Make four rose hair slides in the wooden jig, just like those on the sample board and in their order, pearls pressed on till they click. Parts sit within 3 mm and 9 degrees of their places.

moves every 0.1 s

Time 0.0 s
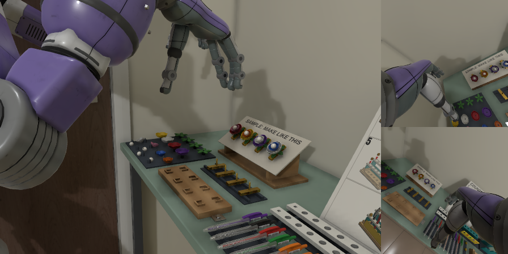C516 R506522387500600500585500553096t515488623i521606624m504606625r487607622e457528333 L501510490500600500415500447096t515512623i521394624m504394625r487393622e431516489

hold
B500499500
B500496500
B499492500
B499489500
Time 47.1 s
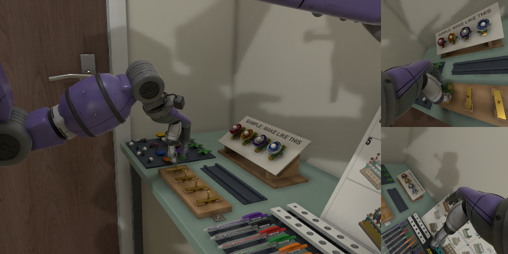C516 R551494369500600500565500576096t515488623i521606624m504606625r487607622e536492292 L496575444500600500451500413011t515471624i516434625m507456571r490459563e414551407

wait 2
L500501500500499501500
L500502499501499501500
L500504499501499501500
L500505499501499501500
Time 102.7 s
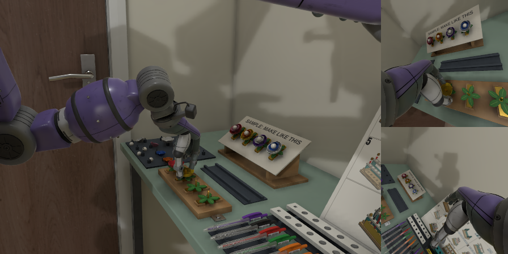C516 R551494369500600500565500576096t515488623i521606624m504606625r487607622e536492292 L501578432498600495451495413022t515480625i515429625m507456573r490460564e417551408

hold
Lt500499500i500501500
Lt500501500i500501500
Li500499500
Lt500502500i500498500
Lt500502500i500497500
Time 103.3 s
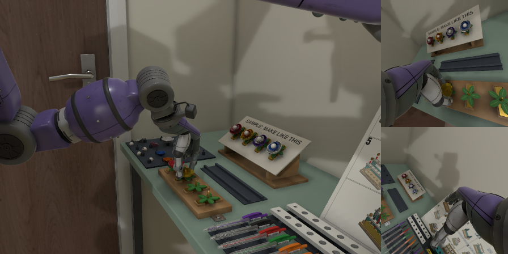C516 R551494369500600500565500576096t515488623i521606624m504606625r487607622e536492292 L501578432498600495451495413024t515481625i515427625m507456573r490460564e417551408

Lt500504500i500495500
Lt500505500i500494500m500500501r500500501
hold
Lt500502500r500500501
Lm500500501r500500501
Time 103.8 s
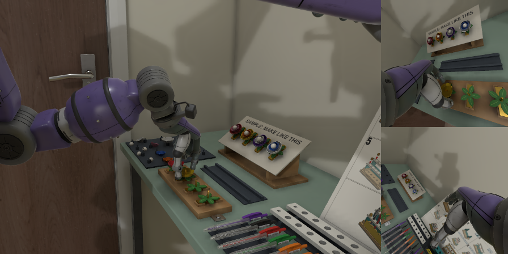C516 R551494369500600500565500576096t515488623i521606624m504606625r487607622e536492292 L501578432498600495451495413032t515486625i515421625m507456573r490460565e417551408

L500497500
L500492500
L500487504500502500500
L499485512501506499500t500499500
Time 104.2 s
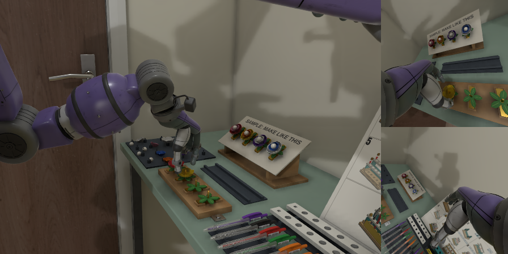C516 R551494369500600500565500576096t515488623i521606624m504606625r487607622e536492292 L501574433498600496449495414033t515486625i515421625m507456574r490460566e418550409

L498486522501509499500
L497490531501513499500e489490529
L497494536501516500500
L496497539501517500500
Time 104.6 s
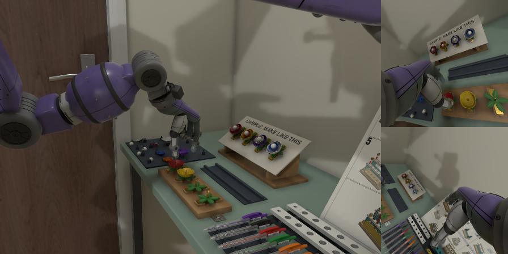C516 R551494369500600500565500576096t515488623i521606624m504606625r487607622e536492292 L500570446498600498432497426032t515486625i515421625m507456574r490460566e414546419

L496499540500517499500
L496500540500517498500
L496501539501516498500
L496504537501515499500
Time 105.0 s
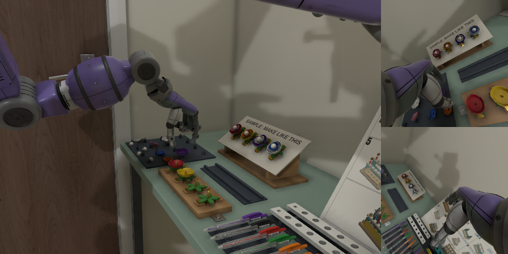C516 R551494369500600500565500576096t515488623i521606624m504606625r487607622e536492292 L499571461499600499418498443032t515486625i515421625m507456574r490460566e408540431

L497507532501513499500
L498509525501510499500
L498511517501507499500
L499511509500504499500
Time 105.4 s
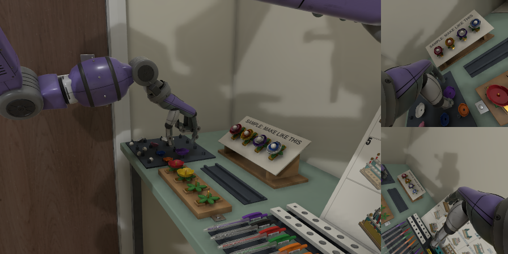C516 R551494369500600500565500576096t515488623i521606624m504606625r487607622e536492292 L498575473500600500410500457032t515486625i515421625m507456574r490460566e407536436

L499509502
L500504500
hold
hold
hold
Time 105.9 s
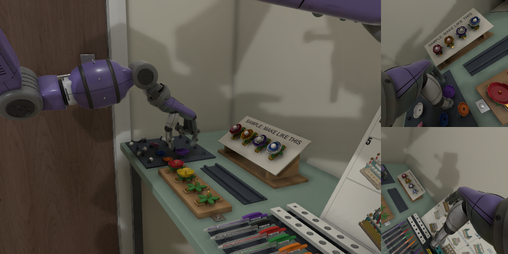C516 R551494369500600500565500576096t515488623i521606624m504606625r487607622e536492292 L498576473500600500409500458032t515486625i515421625m507456574r490460566e407536436

L500502500
L500504500
L500506500
L500507500
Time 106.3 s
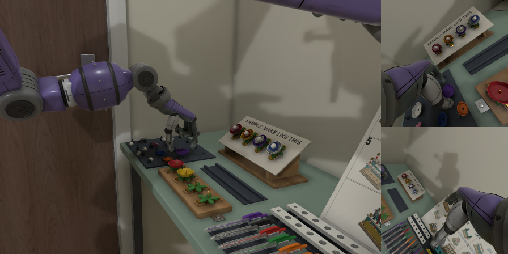C516 R551494369500600500565500576096t515488623i521606624m504606625r487607622e536492292 L498578473500600500409500458032t515486625i515421625m507456574r490460566e407536436

L500506500
L500505500
L500503500
L500502500
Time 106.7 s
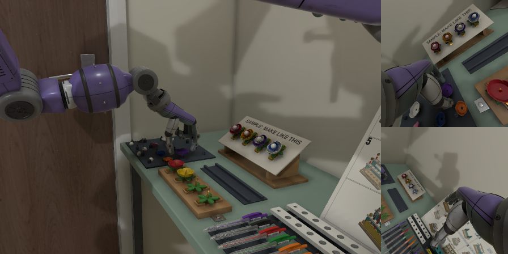C516 R551494369500600500565500576096t515488623i521606624m504606625r487607622e536492292 L498580473500600500409500458032t515486625i515421625m507456574r490460566e407536435

hold
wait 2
Lt500495500i500505500
hold
Lt500495500i500505500
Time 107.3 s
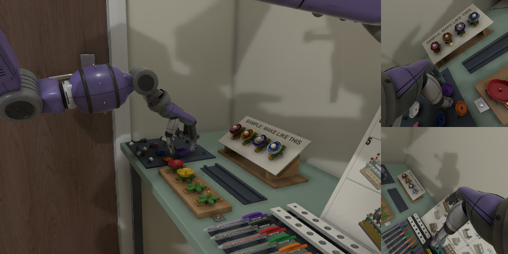C516 R551494369500600500565500576096t515488623i521606624m504606625r487607622e536492292 L498580473500600500409500458028t515483625i515424625m507456574r490460566e407537435

Lt500495500i500505500
Lt500495500i500505500
Lt500495500i500505500
Lt500499499i500501499
Lm500500499r500500499
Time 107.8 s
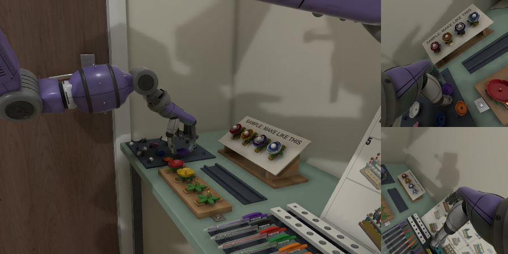C516 R551494369500600500565500576096t515488623i521606624m504606625r487607622e536492292 L498580473500600500409500458021t515479625i515428625m507456574r490460566e407537435

hold
Li500501500
Lm500500499r500500499
hold
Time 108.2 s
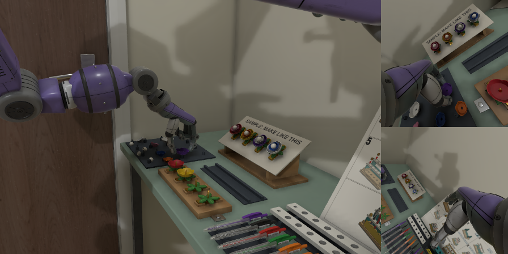C516 R551494369500600500565500576096t515488623i521606624m504606625r487607622e536492292 L498580473500600500409500458022t515479624i515428625m507456573r490460565e407537435

hold
hold
L500498500
L500495499
L501490497
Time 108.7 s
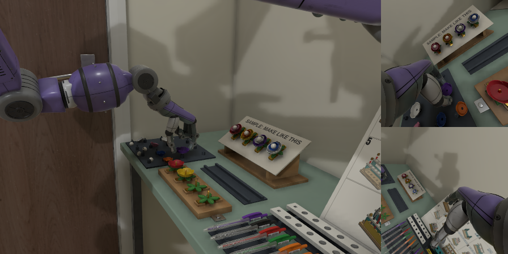C516 R551494369500600500565500576096t515488623i521606624m504606625r487607622e536492292 L498579473500600500409500458022t515479624i515428625m507456573r490460564e407536435

L501484494
L502481486
L504484474
L507489462
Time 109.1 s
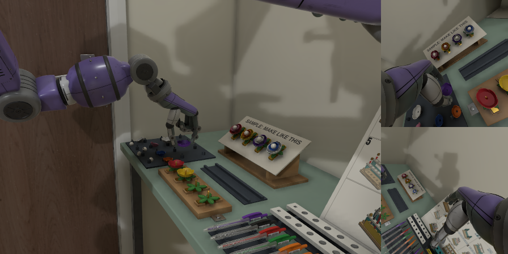C516 R551494370500600500565500576096t515488623i521606624m504606625r487607622e536492292 L499572465500600500409500458022t515479624i515428625m507456573r490460564e406537435

L508493455
L508496453
L508498452
L508500451
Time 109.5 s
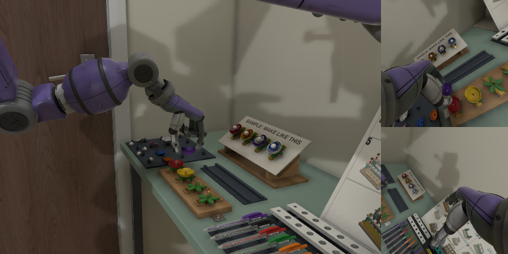C516 R551494369500600500565500576096t515488623i521606624m504606625r487607622e536492292 L502570444500600500409500458022t515479624i515428625m507456573r490460564e408542428

L509501451
L509501454500501501500
L508501457
L506501465
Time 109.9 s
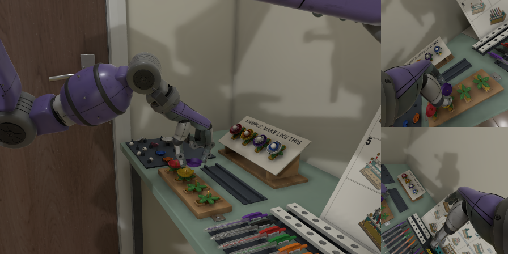C516 R551494369500600500565500576096t515488623i521606624m504606625r487607622e536492292 L506570425500600500409500458022t515479624i515428625m507456573r490460564e412546420

L504503471
L503504481
L502505490
L501504497
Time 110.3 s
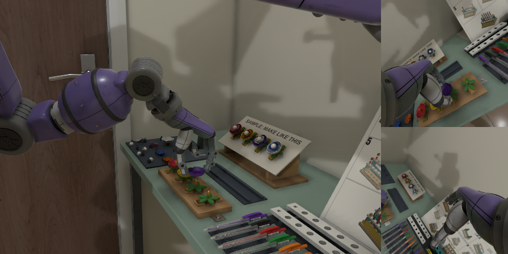C516 R551494369500600500565500576096t515488623i521606624m504606625r487607622e536492292 L507572418499600500409500458022t515479624i515428625m507456573r490460564e414548415

hold
L500501500
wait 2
L500501500
L500503500500500499500
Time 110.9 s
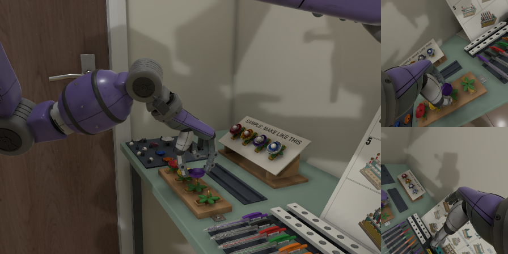C516 R551494369500600500565500576096t515488623i521606624m504606625r487607622e536492292 L507573418500600500409500458022t515479624i515428625m507456573r490460564e414549415

L500505500
L499506500
L499507500
L500508500
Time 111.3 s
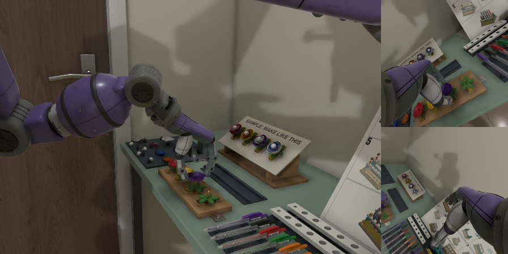C516 R551494369500600500565500576096t515488623i521606624m504606625r487607622e536492292 L507575418500600500409500458022t515479624i515428625m507456573r490460564e412549414

L500507500
L500506500
L500504500
L500503500
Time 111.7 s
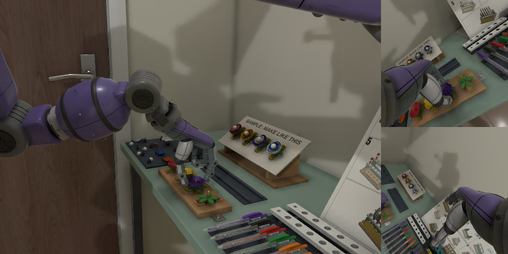C516 R551494369500600500565500576096t515488623i521606624m504606625r487607622e536492292 L507578418500600500409500458022t515479624i515428625m507456573r490460564e412549414

hold
hold
hold
Li500501500
Lt500499500i500501500
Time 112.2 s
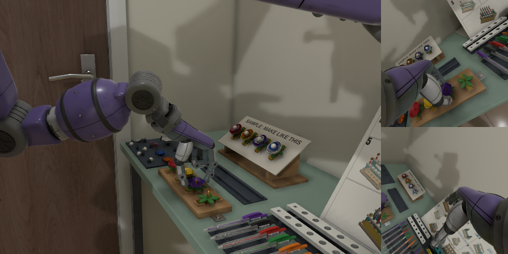C516 R551494369500600500565500576096t515488623i521606624m504606625r487607622e536492292 L507578418500600500409500458022t515479624i515428625m507456573r490460564e412549414

Lt500501500i500499500
Lt500502500i500498500
Lt500503500i500497500
Lt500505500i500495500
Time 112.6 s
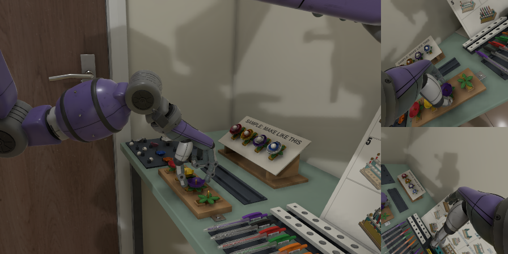C516 R551494369500600500565500576096t515488623i521606624m504606625r487607622e536492292 L507578418500600500409500458026t515481624i515425625m507456573r490460564e412549414

Lt500505500m500500501r500500501
Li500497500
Lr500500501
Lm499500501r500500501
L500497500
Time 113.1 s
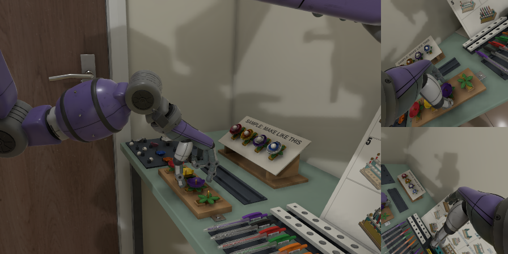C516 R551494369500600500565500576096t515488623i521606624m504606625r487607622e536492292 L507578418500600500409500458032t515485624i515421625m506456574r490460566e412549414

L500491500
L499487505500498500500
L497484514500497500500
L493486526500495500500
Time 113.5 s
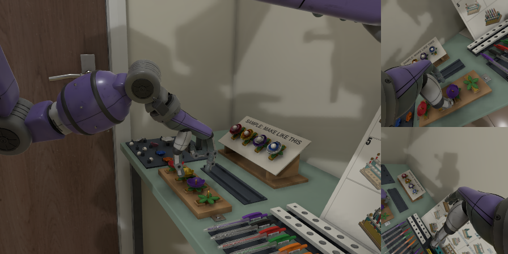C516 R551494369500600500565500576096t515488623i521606624m504606625r487607622e536492292 L506572422501600500410501455032t515486624i515421625m506456574r490460566e412548415

L490490537500492500500
L488495544500490500500
L488498548500489500500
L487499548500489501500
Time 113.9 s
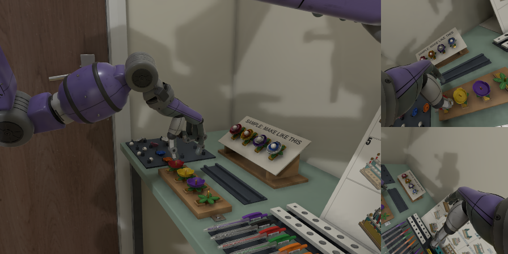C516 R551494369500600500565500576096t515488623i521606624m504606625r487607622e536492292 L502570439501600500417500444032t515486624i515421625m506456574r490460566e410546421

L487500549500489501500
L487500549500489500500e493491515
L487500549501489500500
L487500549501489500500
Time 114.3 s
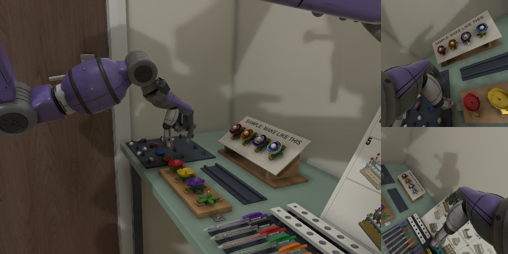C516 R551494369500600500565500576096t515488623i521606624m504606625r487607622e536492292 L495570462500600500428500430032t515486624i515421625m506456574r490460566e408542427

L486500549501489500500
L486500549500489500500
L487500549500489500500
L488502546501490500500
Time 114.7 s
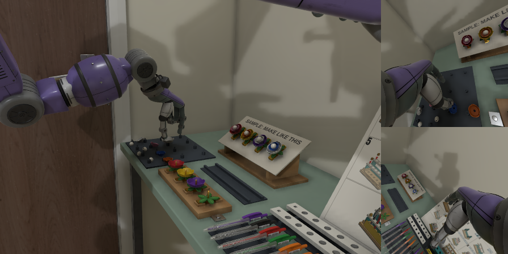C516 R551494369500600500565500576096t515488623i521606624m504606625r487607622e536492292 L490570483500600499441499419032t515486624i515421625m506456574r490460566e408539432

L488503544501491500500
L490506538501492500500
L493510528500493500500
L495512518500495500500
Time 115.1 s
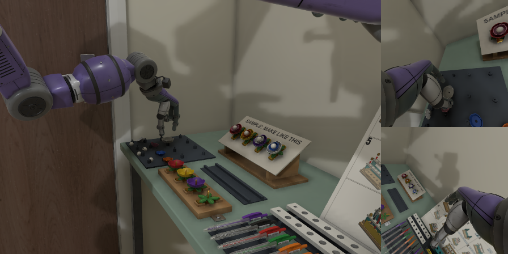C516 R551494369500600500565500576096t515488623i521606624m504606625r487607622e536492292 L486574498500600499450499413032t515486624i515421625m506456574r490460566e411536436

L497511509
L499508503
L500504500501500500500
hold
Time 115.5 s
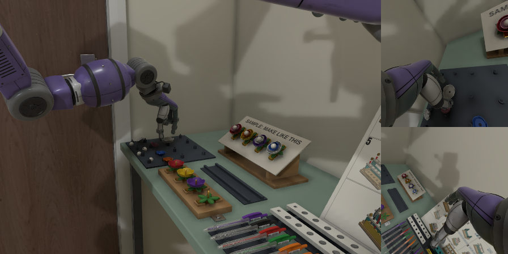C516 R551494369500600500565500576096t515488623i521606624m504606625r487607622e536492292 L486576500500600500451500413032t515486624i515421625m506456574r490460566e412536436

hold
L501502500
L501504500
L500505500
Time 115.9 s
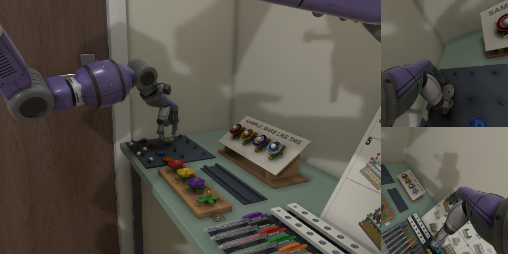C516 R551494369500600500565500576096t515488623i521606624m504606625r487607622e536492292 L486578500500600500451500413032t515486624i515421625m506456574r490460566e412536436

L500506500
L500506499
L500505500
L500504500
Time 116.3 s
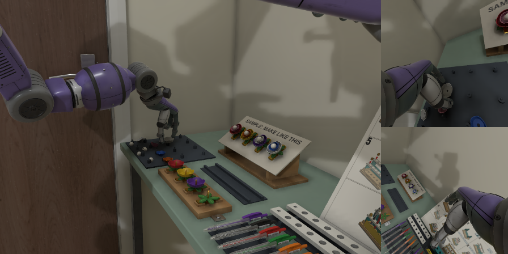C516 R551494369500600500565500576096t515488623i521606624m504606625r487607622e536492292 L486580500500600500451500413032t515486624i515421625m506456574r490460566e412536435

hold
L500501500
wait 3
Lt500495500i500505500
hold
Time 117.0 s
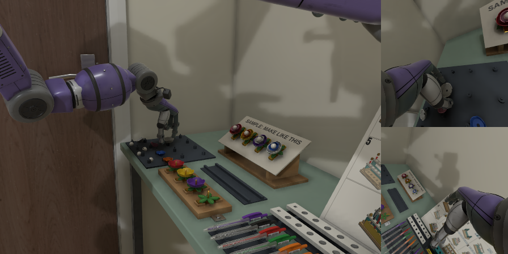C516 R551494369500600500565500576096t515488623i521606624m504606625r487607622e536492292 L486580500500600500451500413030t515485624i515422625m506456574r490460566e412537435

Lt500495500i500505500
Lt500496500i500505500
Lt500497500
Lt500497500i500504500
Lt501500500i500501500
